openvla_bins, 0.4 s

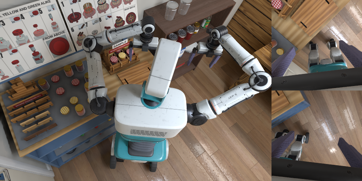R 396 -163 1147, -7 48 87, 100 9 3, 128. L 39 -182 1085, -7 48 88, 100 9 3, 128. Base. Camera 2054, 8 -48 -88

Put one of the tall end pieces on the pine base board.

129 129 128 128 128 128 255 128 128 128 128 128 128 255 128 128 133
